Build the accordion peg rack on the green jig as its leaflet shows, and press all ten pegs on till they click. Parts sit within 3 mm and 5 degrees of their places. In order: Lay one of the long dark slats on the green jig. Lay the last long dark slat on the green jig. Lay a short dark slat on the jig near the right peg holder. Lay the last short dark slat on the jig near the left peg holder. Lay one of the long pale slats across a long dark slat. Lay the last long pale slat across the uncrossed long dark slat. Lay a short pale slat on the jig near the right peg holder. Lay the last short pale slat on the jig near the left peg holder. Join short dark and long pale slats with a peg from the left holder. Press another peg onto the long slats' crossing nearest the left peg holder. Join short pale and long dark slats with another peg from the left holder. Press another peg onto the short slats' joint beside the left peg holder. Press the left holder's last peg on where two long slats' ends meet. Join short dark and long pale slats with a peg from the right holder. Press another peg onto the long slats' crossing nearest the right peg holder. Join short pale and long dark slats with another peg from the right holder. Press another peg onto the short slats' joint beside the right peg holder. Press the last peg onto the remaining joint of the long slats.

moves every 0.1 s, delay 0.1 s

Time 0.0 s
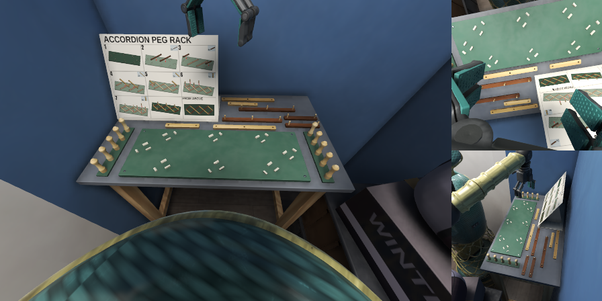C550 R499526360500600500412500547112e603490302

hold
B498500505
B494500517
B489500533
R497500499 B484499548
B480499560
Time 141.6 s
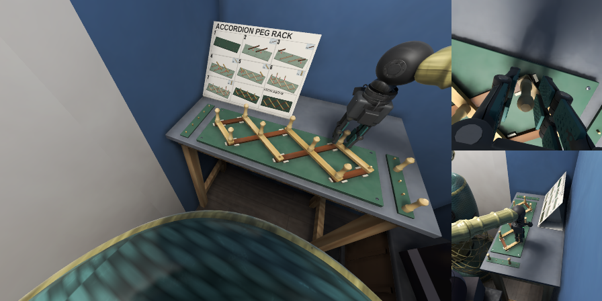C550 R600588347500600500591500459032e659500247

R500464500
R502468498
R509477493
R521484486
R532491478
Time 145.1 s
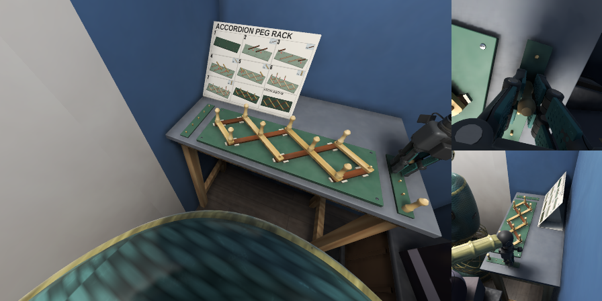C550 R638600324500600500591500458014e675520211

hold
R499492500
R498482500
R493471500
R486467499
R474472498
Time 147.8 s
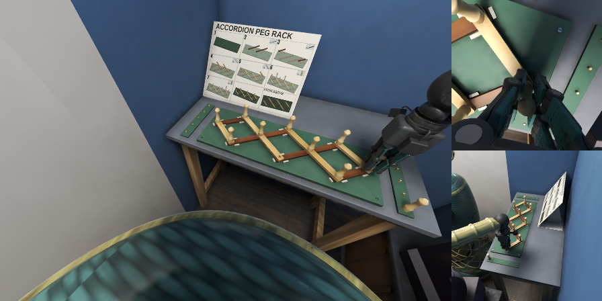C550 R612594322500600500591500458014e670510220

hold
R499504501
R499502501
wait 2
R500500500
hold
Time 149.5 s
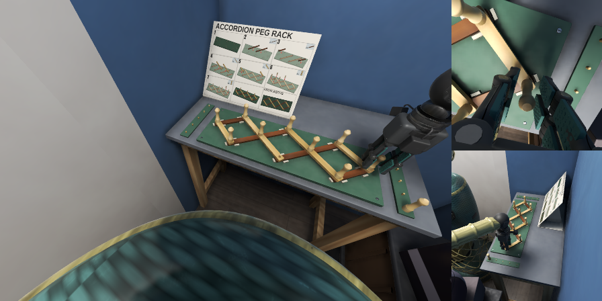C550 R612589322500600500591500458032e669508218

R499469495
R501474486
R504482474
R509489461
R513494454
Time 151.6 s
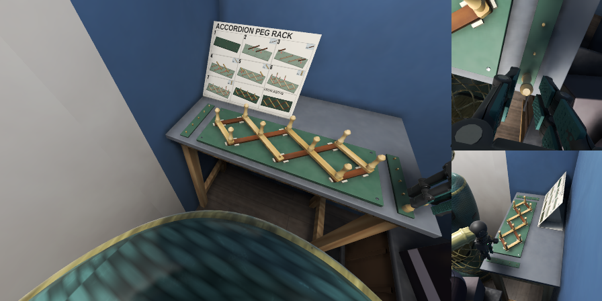C550 R624593292499600500591500458032e676531184

R498519501
R498513501
R499507500
R500503500
hold
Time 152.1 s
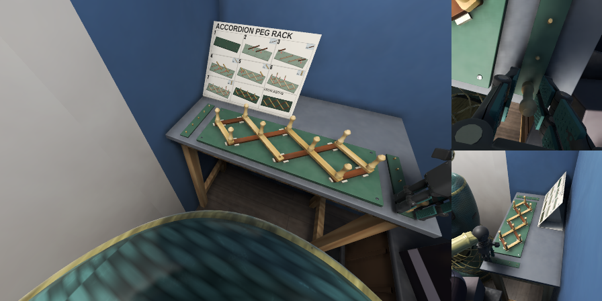C550 R624600293500600500591500458032e677532185

hold
R500499500500500499468
hold
R499500500500500500500
hold
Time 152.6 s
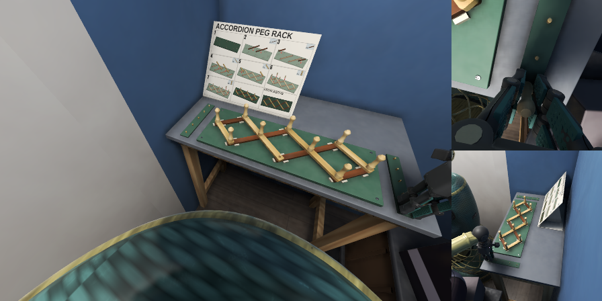C550 R624600293500600500591500458015e676532185

hold
hold
hold
hold
R500489500
R498478500
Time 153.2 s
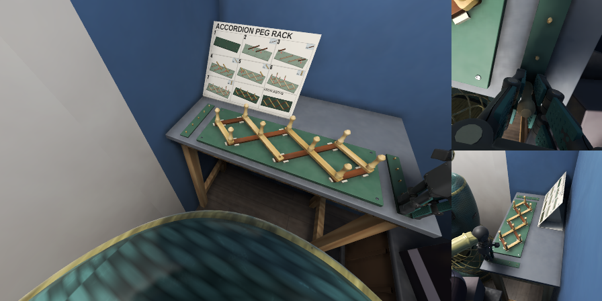C550 R624598292500600500591500458014e676532184

R489470500
R476469500
R462476500e494473517
R452485500
R447493503
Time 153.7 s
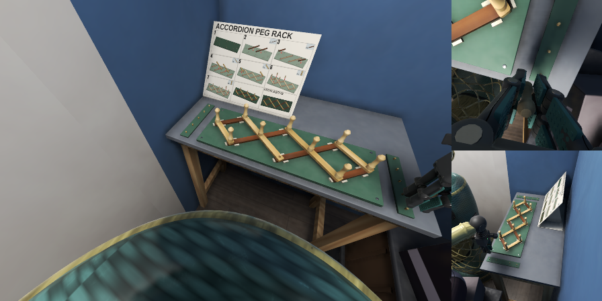C550 R612586292501600500591499458014e673520191

R446497507
R446500510
R448501513e482464548
R449501518e479466552
R450500523
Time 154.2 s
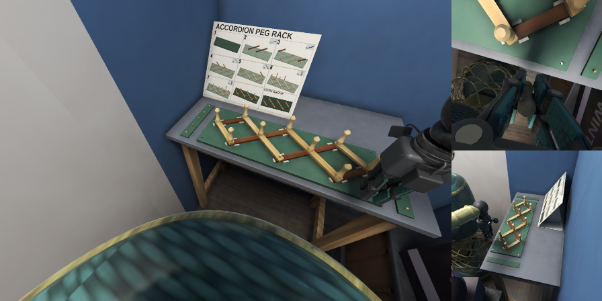C550 R582585298501600500591499458014e663497216

R452499528
R455498532
R459498535
R461500538e471486553
R464502541e472491553
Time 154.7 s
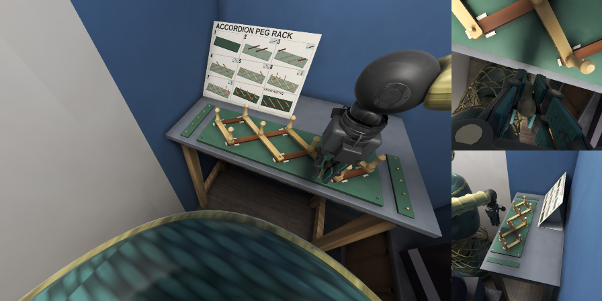C550 R559584315501600499591499458014e646483245

R467505541
R474509535
R482512526
R491512517
R496511509
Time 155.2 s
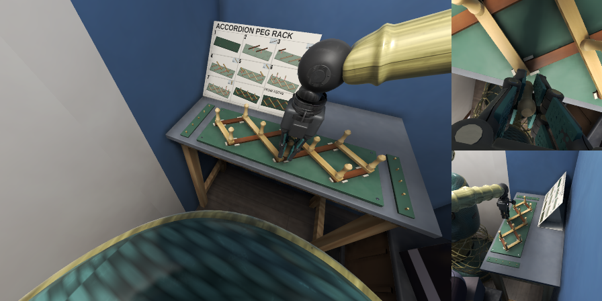C550 R547588330500600499591499458014e634482265

R499507504
hold
hold
hold
R500501501
R500502501
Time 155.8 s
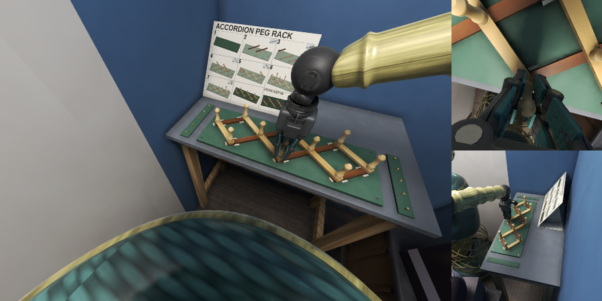C550 R546590332500600500591500458014e634482267

R500503501
R500504501
R500505500
R500506500
R500507500
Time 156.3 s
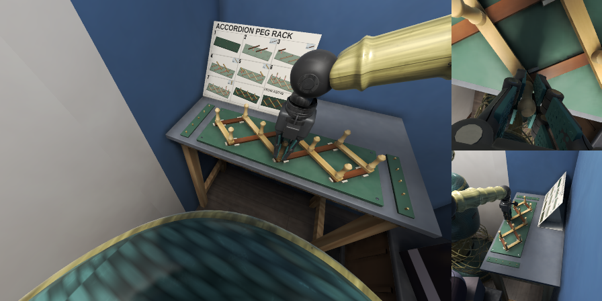C550 R546592332500600500591500458014e634483268

R500507501
R500507501
R501509501
R501510501
R501505501
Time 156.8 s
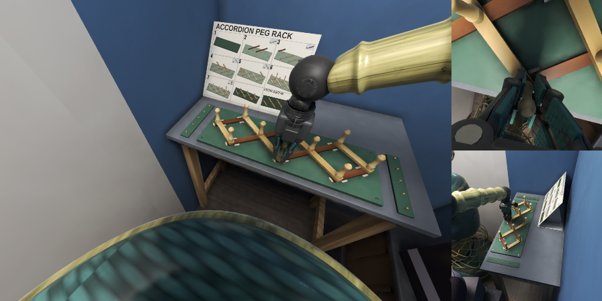C550 R546595332500600500591500458014e634484269

R501502501
R501501501
hold
hold
R500500500
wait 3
R500500500500500500526
hold
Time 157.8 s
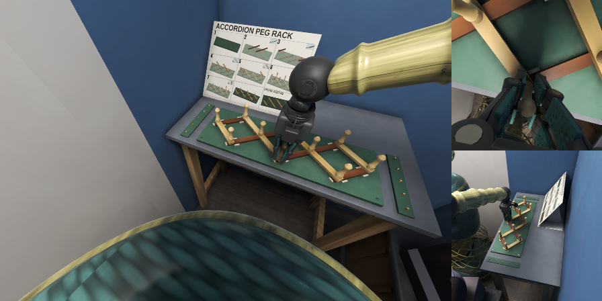C550 R546594332500600500591500458014e634483269

hold
hold
R500498500
R499491501
R499481501
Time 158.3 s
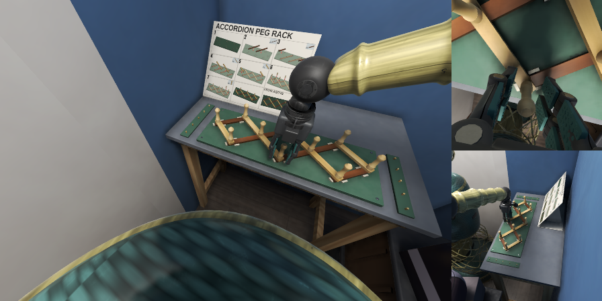C550 R546593332500600500591500458040e634483268

R499468501
R500458500500500500540
R499453498500500500540
R497453495500500500540
R493454492500500500540
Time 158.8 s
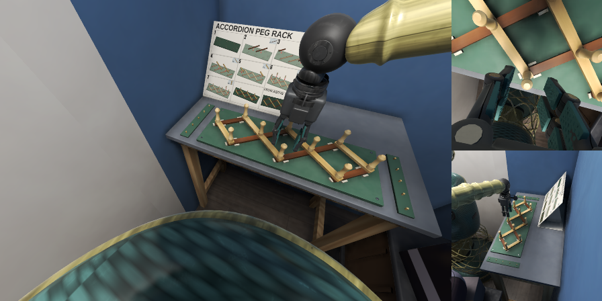C550 R546574332500600500591500458068e634477258

R490456490499500500534
R487463490
R486472492
R489482493
R492488495
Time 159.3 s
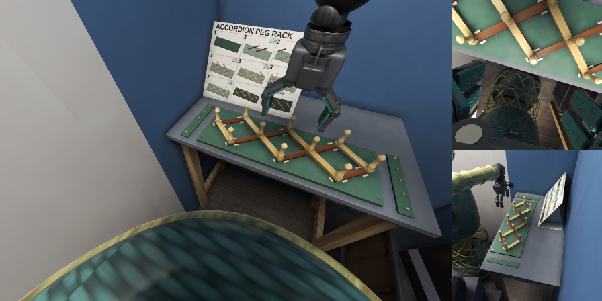C550 R540554327500600500591500458112e630471251

R496494497
R499499499500500500500
hold
hold
hold
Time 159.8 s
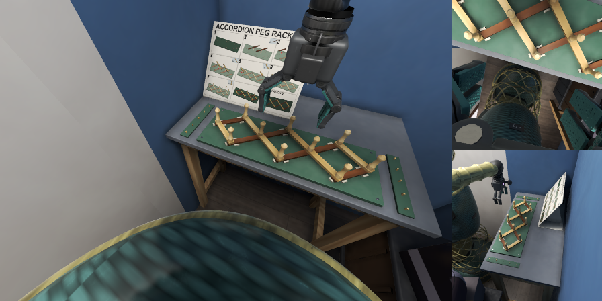C550 R539552326500600500591500458112e630470250

hold
hold
hold
hold
hold
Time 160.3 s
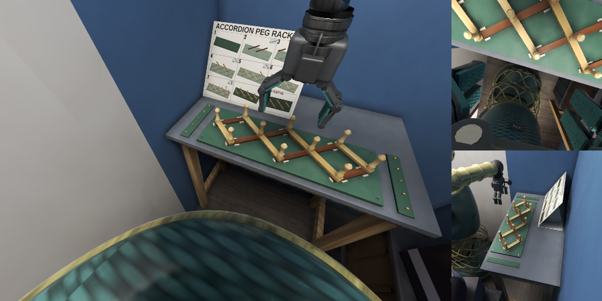C550 R539552326500600500591500458112e630471250

hold
hold
hold
hold
hold
